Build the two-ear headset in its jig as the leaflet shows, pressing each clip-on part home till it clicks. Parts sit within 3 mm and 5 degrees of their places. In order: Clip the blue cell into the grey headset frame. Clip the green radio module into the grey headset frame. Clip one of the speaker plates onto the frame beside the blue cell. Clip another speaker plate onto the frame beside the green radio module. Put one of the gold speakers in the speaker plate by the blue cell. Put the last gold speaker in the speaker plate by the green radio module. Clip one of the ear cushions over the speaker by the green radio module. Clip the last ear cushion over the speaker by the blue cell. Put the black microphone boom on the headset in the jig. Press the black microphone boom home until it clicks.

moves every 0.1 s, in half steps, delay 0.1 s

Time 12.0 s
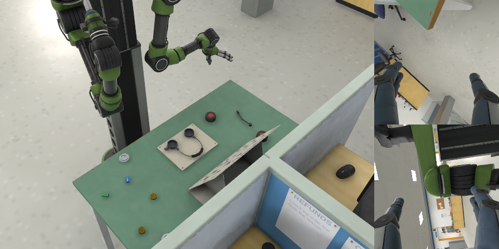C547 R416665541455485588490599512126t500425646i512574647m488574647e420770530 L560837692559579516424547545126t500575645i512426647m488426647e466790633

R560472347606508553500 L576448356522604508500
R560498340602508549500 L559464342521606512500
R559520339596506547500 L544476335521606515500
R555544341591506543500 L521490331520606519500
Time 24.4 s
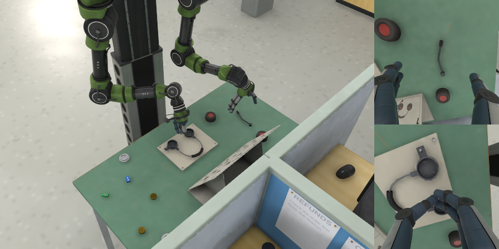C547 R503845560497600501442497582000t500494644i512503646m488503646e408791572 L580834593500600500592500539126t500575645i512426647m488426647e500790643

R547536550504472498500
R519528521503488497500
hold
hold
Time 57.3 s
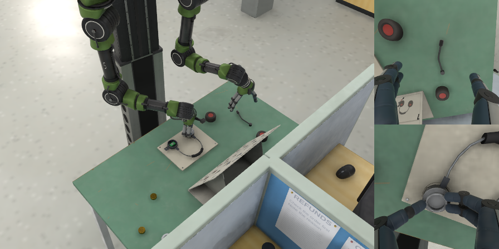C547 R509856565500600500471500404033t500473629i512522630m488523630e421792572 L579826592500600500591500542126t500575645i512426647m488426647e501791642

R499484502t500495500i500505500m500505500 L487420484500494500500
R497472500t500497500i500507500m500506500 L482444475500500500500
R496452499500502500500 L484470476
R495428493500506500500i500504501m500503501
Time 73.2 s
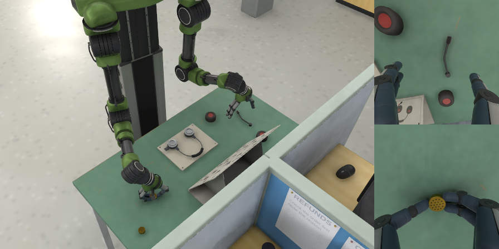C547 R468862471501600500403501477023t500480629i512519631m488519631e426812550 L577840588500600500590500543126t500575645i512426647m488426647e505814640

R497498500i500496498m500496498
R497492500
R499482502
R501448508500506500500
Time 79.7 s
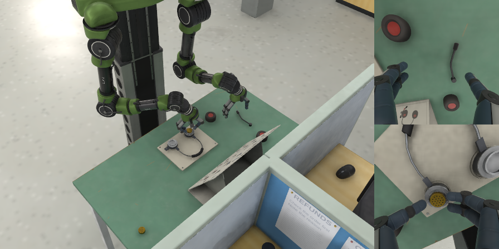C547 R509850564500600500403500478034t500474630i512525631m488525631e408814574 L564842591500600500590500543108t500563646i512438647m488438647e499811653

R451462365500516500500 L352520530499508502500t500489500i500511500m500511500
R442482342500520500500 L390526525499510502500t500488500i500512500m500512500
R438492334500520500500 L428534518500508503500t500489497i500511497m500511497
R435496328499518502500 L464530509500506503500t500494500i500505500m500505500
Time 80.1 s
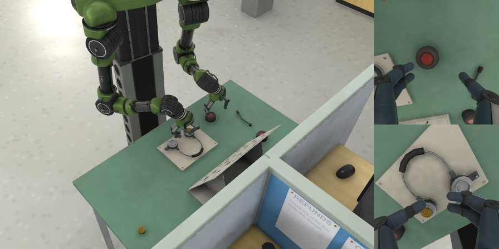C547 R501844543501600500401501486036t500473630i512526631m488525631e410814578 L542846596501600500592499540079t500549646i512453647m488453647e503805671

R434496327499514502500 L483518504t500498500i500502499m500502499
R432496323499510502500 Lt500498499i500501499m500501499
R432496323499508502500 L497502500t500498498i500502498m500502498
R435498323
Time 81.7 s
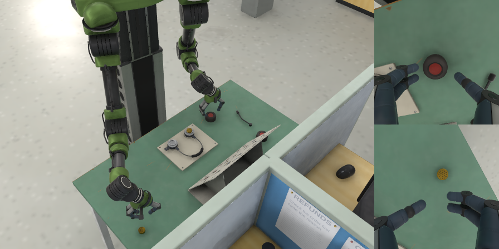C547 R459847434501600501402501481036t500473630i512526631m488525631e428795516 L539849596500600500593500538068t500543643i512458644m488458644e504804673

R491560474499492502500
R496542492
R500522500497498500500
hold
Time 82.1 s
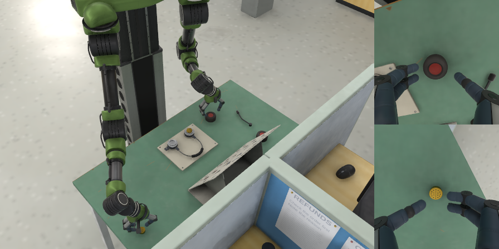C547 R457855430500600501402501478036t500473630i512526631m488525631e428792511 L539849596500600500593500538068t500543643i512458644m488458644e504804673

hold
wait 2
R499498502
hold
hold
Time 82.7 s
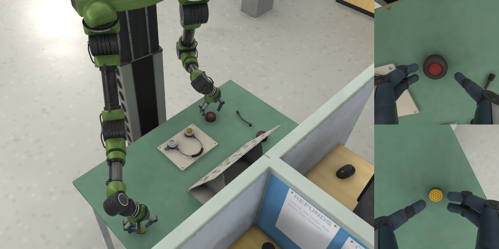C547 R457855430501600500403500478036t500473630i512526631m488525631e428792512 L539849596500600500593500538068t500543643i512458644m488458644e504804673

hold
R503510500
R505522497
R505532497
R504532498
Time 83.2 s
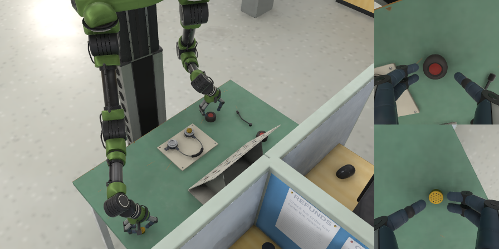C547 R458858430501600500403500478036t500473630i512526631m488525631e429791511 L539849596500600500593500538068t500543643i512458644m488458644e504804673

R502526501
R500516503t500504500i500496500m500495500
R499508502t500505500i500495500
Rt500505500i500495500m500495500
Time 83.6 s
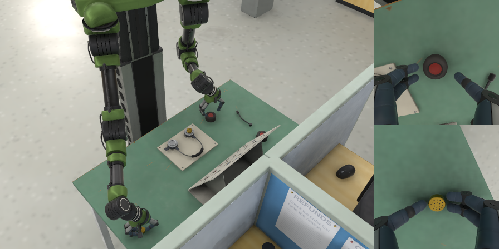C547 R458862429501600500403500478030t500476630i512523631m488522631e429790510 L539849596500600500593500538068t500543643i512458644m488458644e504804673

Rt500505500i500495500m500495500
Rt500505500i500495500m500495500
Rt500499500i500495500m500500499
Rt500499500i500495500m500500499
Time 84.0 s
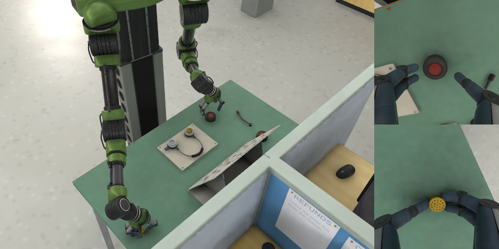C547 R458862429501600500403501478023t500479630i512518631m488520632e429790509 L539849596500600500593500538068t500543643i512458644m488458644e504804673

Rt500502499i500499499m500497499
R500498503t500506498i500499499m500495499
R500492503t500508497i500498498m500494498
R500482503t500506498m500496499
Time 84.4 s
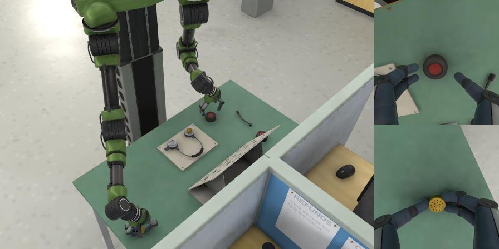C547 R458862429501600500403500478022t500480629i512517631m488520631e429790510 L539849596500600500593500538068t500543643i512458644m488458644e504804673

R499460504500502500500m500495498
R501438508500506500500t500504498
R504420524500508500500
R508416543500510500500
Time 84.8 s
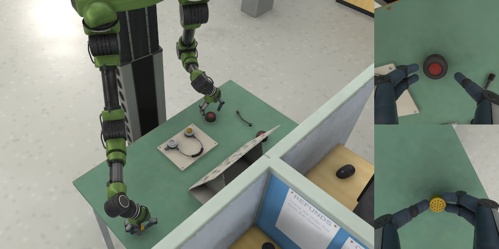C547 R458854430501600500402500480022t500480629i512518631m488520631e428793512 L539849596500600500593500538068t500543643i512458644m488458644e504804673

R513428568500510500500t500505498
R519446589500510500500i500496498m500494497
R526468613502512501500t500506497
R533484632502512501500
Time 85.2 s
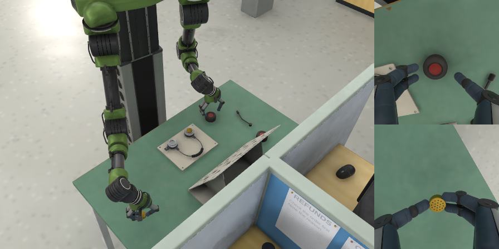C547 R461844443501600499401500486022t500480629i512517631m488520631e428801525 L539849596500600500593500538068t500543643i512458644m488458644e504804673

R536494650503512500500
R537498664501512498500
R539498671501512498500
R542498671500512500500
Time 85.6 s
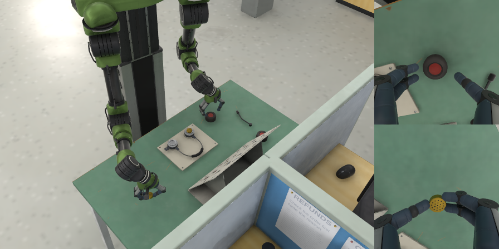C547 R468844468500600499400500493022t500480629i512517631m488520631e427811547 L539849596500600500593500538068t500543643i512458644m488458644e504804673

R543498669
R543500669503506500500
R541502670503502500500
R539502668501500498500
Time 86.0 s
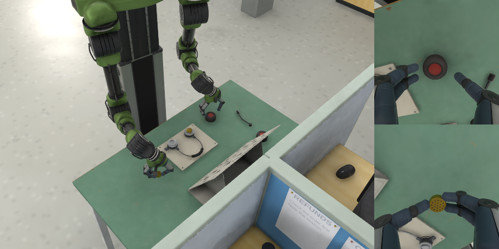C547 R475843495500600499400500497022t500480629i512518631m488520631e422814569 L539849596500600500593500538068t500543643i512458644m488458644e504804673

R537502667501494498500
R537502664501488498500
R537498664501482498500
R539500663501476498500
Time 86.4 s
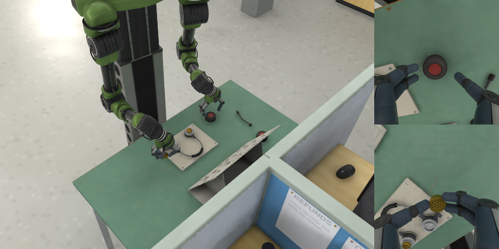C547 R482844522500600499400500492022t500480629i512517631m488520631e410813583 L539849596500600500593500538068t500543643i512458644m488458644e504804673

R536520650501474498500
R530542629503476500500
R518552588503484500500
R508546546t500505498i500495497m500493497
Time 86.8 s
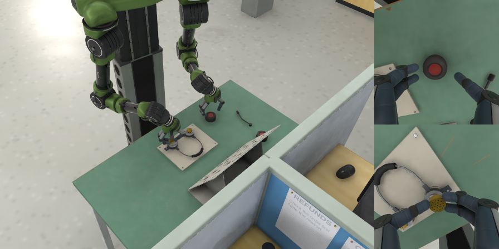C547 R488848544500600499402500479022t500480629i512517631m488520631e399811585 L539849596500600500593500538068t500543643i512458644m488458644e504804673

R503530515
hold
hold
Rt500504499i500496498m500494497
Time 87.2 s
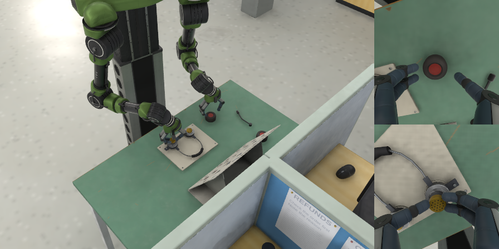C547 R488852546500600500402500478022t500480629i512517630m488520631e398811585 L539849596500600500593500538068t500543643i512458644m488458644e504804673

Rt500503499i500497498
Rm500495498
hold
hold
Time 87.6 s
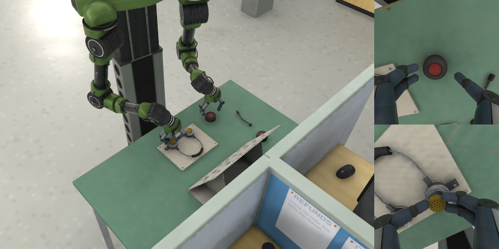C547 R488852546500600500402500478022t500479629i512517630m488520631e398811585 L539849596500600500593500538068t500543643i512458644m488458644e504804673

R497504497
R495508493
R495510493
R497510495
hold
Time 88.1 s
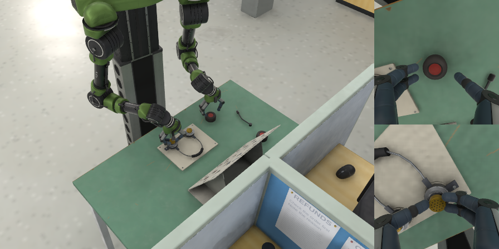C547 R488853545500600500402500478022t500479629i512517630m488520631e398811586 L539849596500600500593500538068t500543643i512458644m488458644e504804673

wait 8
R498502499
hold
hold
hold
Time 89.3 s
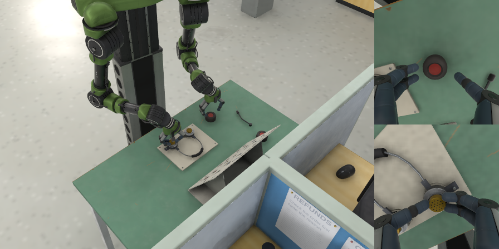C547 R487854545500600500402500478022t500479629i512517630m488519631e398811586 L539849596500600500593500538068t500543643i512458644m488458644e504804673

Rt500502499i500499499m500498499
Rt500501500i500500501m500500501
Rt500499500i500502500m500502500
R498498499t500497500i500503500m500503500
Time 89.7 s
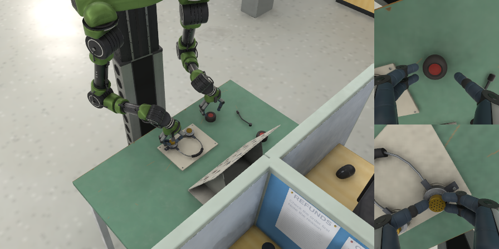C547 R487854545500600500402500478024t500478630i512518630m488520631e398811586 L539849596500600500593500538068t500543643i512458644m488458644e504804673

R497494500t500496500i500504500m500505500
R497490500t500495500i500506500m500506500
Ri500505500m500504500
Rt500499500i500504500
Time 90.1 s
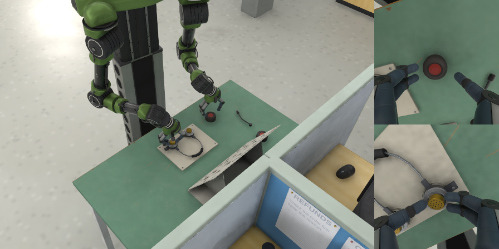C547 R487853545500600500402500478035t500473630i512524630m488526631e398811586 L539849596500600500593500538068t500543643i512458644m488458644e504804673

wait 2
R502500501
R503500503
R502504504
R500506503
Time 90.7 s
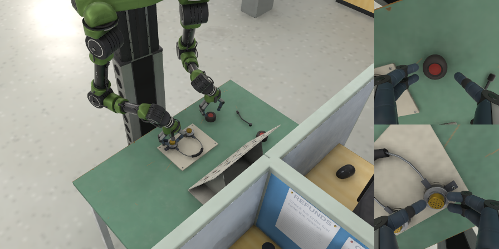C547 R488853545500600500402500478035t500473630i512525630m488526631e398811586 L539849596500600500593500538068t500543643i512458644m488458644e504804673

R499508502
hold
hold
hold
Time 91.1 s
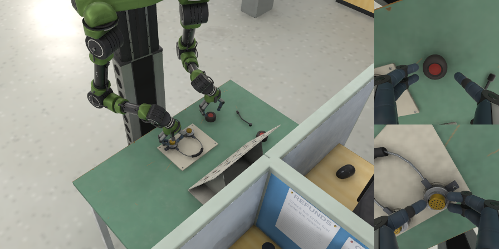C547 R488854545500600500402500478035t500473630i512525630m488526631e398811586 L539849596500600500593500538068t500543643i512458644m488458644e504804673

Rt500504500i500496500m500496500
Rt500505500i500495500m500495500
Rt500505500m500495500
Rt500505500i500495500m500495500
Rt500501500i500495501m500499500
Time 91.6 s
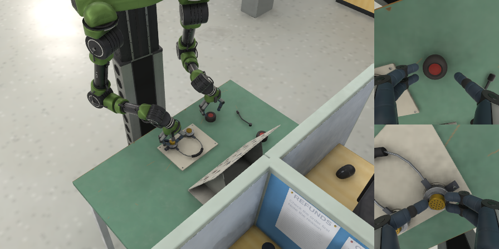C547 R487854545500600500402500478026t500478630i512521630m488522631e398811586 L539849596500600500593500538068t500543643i512458644m488458644e504804673

Rt500499500m500501500
Rt500503498i500500499m500498499
Rt500506497i500499498m500496498
Rt500505498i500500499m500497499
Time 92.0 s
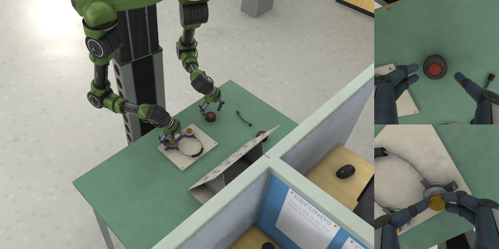C547 R487854545500600500402500478024t500479629i512519631m488521631e398811586 L539849596500600500593500538068t500543643i512458644m488458644e504804673

R499494502t500503499
R499490502m500497499
Rt500503499i500498499
Rm500497499
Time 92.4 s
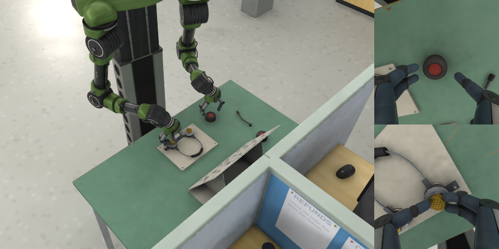C547 R487853545500600500402500478020t500482628i512518630m488519630e398811586 L539849596500600500593500538068t500543643i512458644m488458644e504804673

Rt500503499i500497499
Rm500498499
Rt500501500i500499500m500499500
hold
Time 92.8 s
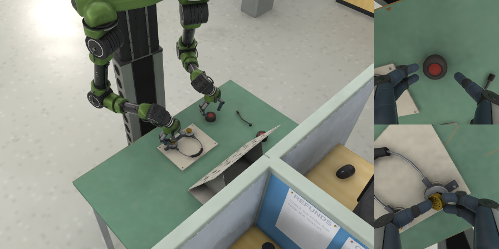C547 R487853545500600500402500478016t500484628i512516629m488517629e398811586 L539849596500600500593500538068t500543643i512458644m488458644e504804673

Ri500499500
hold
Rm500499500
Rt500501500
hold
R502500501t500500499i500501500m500501500
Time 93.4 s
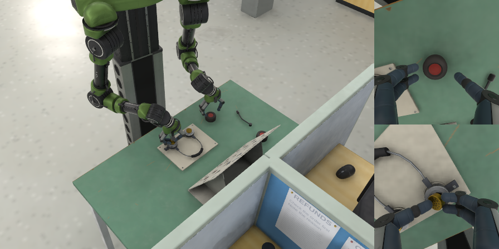C547 R487853545500600500402500478015t500484628i512516630m488517629e398811586 L539849596500600500593500538068t500543643i512458644m488458644e504804673

Rt500498500i500502500m500502500
Rt500497500i500503500m500503500
Ri500503500
Rt500496501
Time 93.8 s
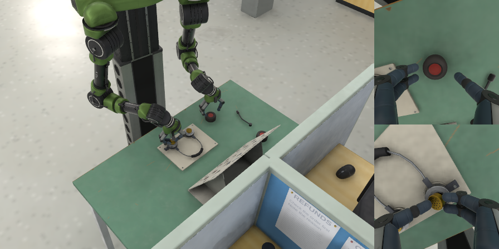C547 R488853546500600500402500478021t500482628i512519630m488520629e398811586 L539849596500600500593500538068t500543643i512458644m488458644e504804673

Rt500495502i500504501m500503501
Rt500495502m500503501
hold
Rt500498500
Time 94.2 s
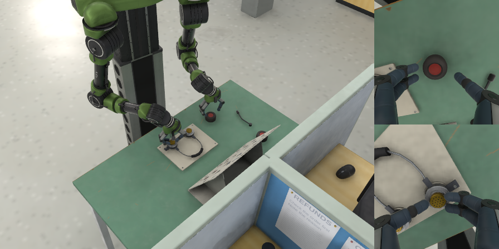C547 R488853546500600500402500478028t500477630i512522631m488522630e398811586 L539849596500600500593500538068t500543643i512458644m488458644e504804673

R500500500t500497500i500503500m500503500
Rt500497500
hold
R500500500
Rt500497500i500503500m500503500
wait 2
R497500500
hold
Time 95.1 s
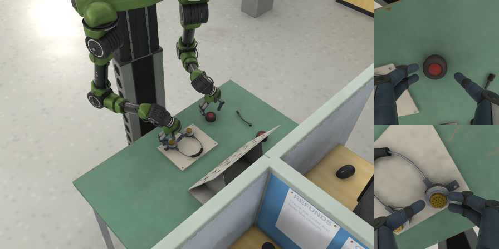C547 R488853545500600500402500478040t500471630i512528631m488527630e398811586 L539849596500600500593500538068t500543643i512458644m488458644e504804673

hold
R500500500
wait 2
R499492502 L496516499
R497480497 L494534498500498500500
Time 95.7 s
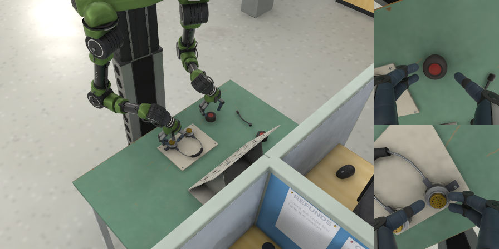C547 R488853545500600500402500478040t500471630i512528631m488528630e398811586 L539849596500600500593500538068t500543643i512458644m488458644e504804673

R493450481500496500500 L494550498
R486426457500492500500 L498552499
R474422419 L500540500
R466438385 L500526500t500496494i500504494m500504494
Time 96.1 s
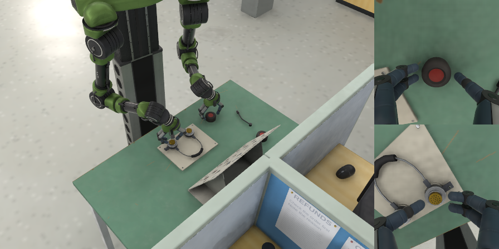C547 R486843540501600500403501475040t500471630i512528631m488528630e403812585 L538857596500600500592500539068t500543643i512458644m488458644e504804673

R458466358499494502500 Lt500495493i500505493m500505493
R455486345499492502500t500496500i500504500m500504500 Lt500495493i500505493m500505493
R455498339499488502500t500488511i500513511m500513511 Lt500495493i500504493m500504493
R453500341499486502500t500481516i500516515m500516515 Lt500495493i500504493m500504493
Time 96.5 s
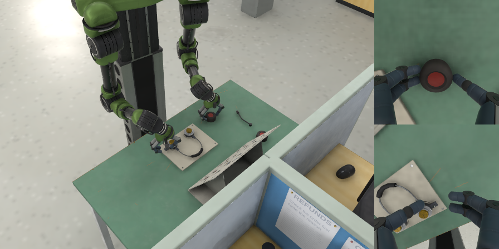C547 R479839516501600500404501471049t500467632i512532634m488532633e416814578 L538859596500600500592500539055t500537635i512465636m488464636e504804673

R452500345499486502500t500477513i500525513m500525513 Lt500500501i500502497m500499500
R453500356499488502500t500476506i500522506m500522506 L499498502t500498502i500501502m500501502
R462500387t500473502i500528502m500528502 L499492502t500495501i500503503m500504502
R472500419499496502500 L498482499498498499500t500491498i500505502m500506500
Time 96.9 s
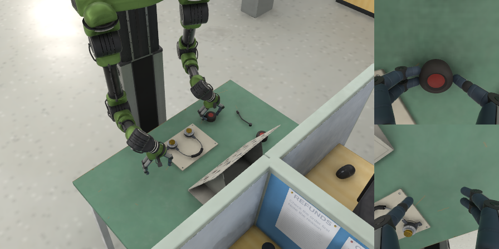C547 R471840492501600500406501465110t500436646i512562647m488562647e424814561 L538859596500600500592500539054t500536635i512465635m488465635e504804673

R483498455 L502462486493488496500i500505500
Rt500497499 L505442465487478494500t500493498i500505499m500506499
L510430425472474490500
L513428385459476487500
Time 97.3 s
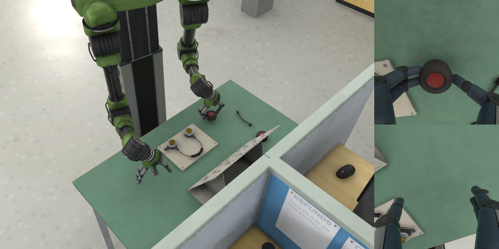C547 R469839487500600500407500464126t500425646i512574647m488574646e425813557 L539851591503600493588500547052t500535634i512465635m488465635e506806670

L507436352448476488500m500506498
L497448338443474494500
R499500502 L480460334438464505500
L464470337435456519500
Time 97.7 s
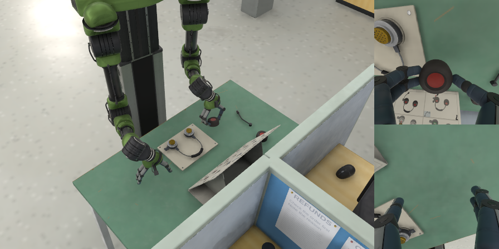C547 R469839486500600500407500464126t500425645i512574647m488574646e425813557 L539842565510593465580513558052t500535634i512466635m488465635e511811657

L451476347435444534500
L441480362438434550500
L436476384445428563500
L433474405454424571500
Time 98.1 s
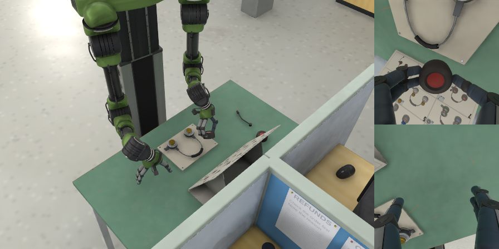C547 R469840486500600500407500464126t500425645i512574647m488574646e425813557 L530838540508578438550551570052t500535634i512466635m488465635e513814644

L433478428464422577500
L430488447477422580500
L429500467490420583500
L426512482502422585500
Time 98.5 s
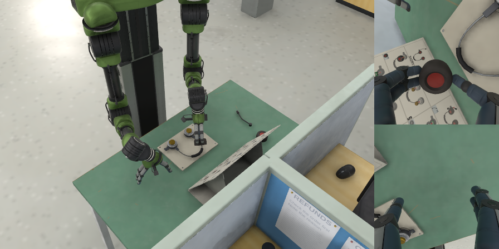C547 R469840487500600500407500464126t500425645i512574647m488574646e425813557 L517835529506570429482570569052t500535634i512466635m488465635e513814637

L426520498513422584500
L426524511523422582500
L426520529537424578500
L427512543546424573500
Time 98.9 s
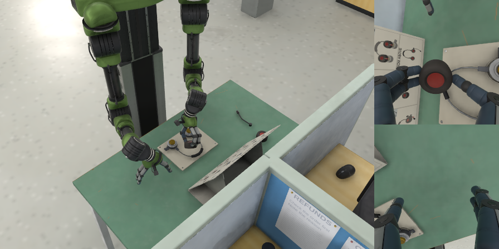C547 R469840486500600500407500464126t500425645i512574647m488574646e425813557 L507838530503579439433547558052t500535634i512466635m488465635e513814635

L431508560560424563500
L438510571567424551500
L445514584574424533500
L450518588577422517500
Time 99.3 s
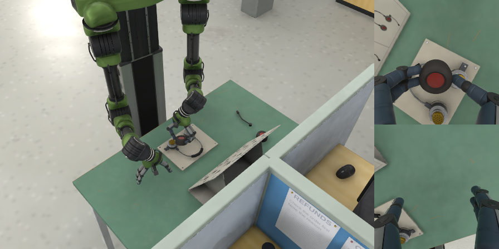C547 R469840486500600500407500464126t500425645i512574647m488574646e425813557 L496841541496596471405506530052t500535634i512466635m488465635e513814633

L446518559562416507500
L441520521543414502500
L453524494521432500500
L471528488509458502500
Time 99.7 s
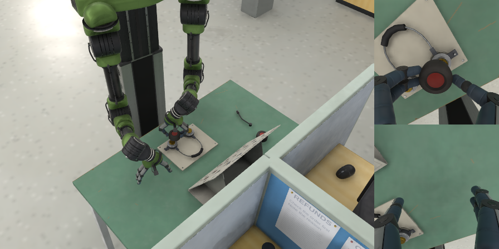C547 R469840487500600500407500464126t500425645i512574647m488574646e425813557 L488844548501600499401501486052t500535634i512466635m488465635e513814633

L490522494
L497512500499494502500
hold
hold
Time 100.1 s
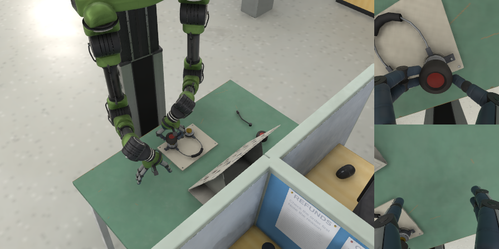C547 R469840486500600500407500464126t500425645i512574647m488574646e425813557 L486847547500600500403500478052t500535634i512466635m488465635e513814633

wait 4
R500498503
R502498504 Lt500495499m500506498
hold
hold
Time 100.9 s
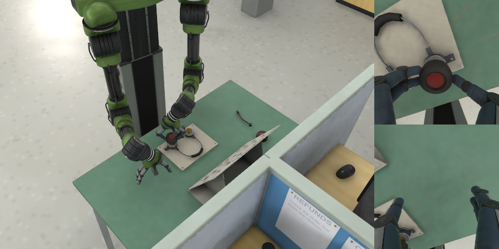C547 R469840487500600500407500464126t500425645i512574647m488574646e425813557 L486847547500600500403500478052t500535634i512466635m488465634e513814633

hold
L500508497498500499500t500492498i500506498m500507498
L502518494497500497500t500486496i500511497m500512497
L502526494t500482494i500513496m500514496
